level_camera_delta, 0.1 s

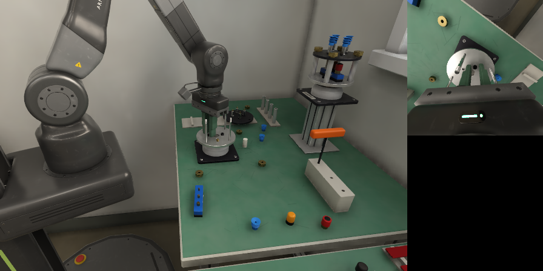R 15 363 641, -1 100 0, -68 0 74, 18. Base. Camera 1259, 0 51 86, 100 1 0

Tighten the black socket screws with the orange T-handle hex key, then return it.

R502473500500498500500
